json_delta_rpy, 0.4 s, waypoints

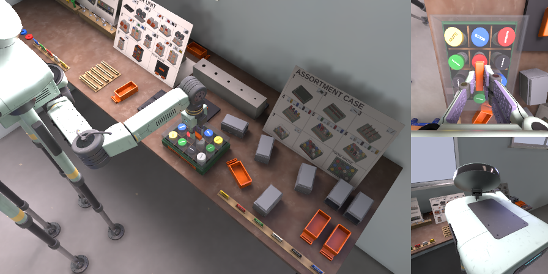R 515 -437 94, 0 0 -100, 100 2 0, 16. Base. Camera 11 -953 1143, 41 38 -83, 68 -74 0

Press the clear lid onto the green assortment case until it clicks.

{"arm": {"position": {"x": -0.2, "y": -0.5, "z": -14.1}, "rotation": {"roll": 0.1, "pitch": 0.0, "yaw": 0.5}, "grip": 0.07}, "base": {"forward": 0.1, "left": 0.3, "turn_left": 0.0}}
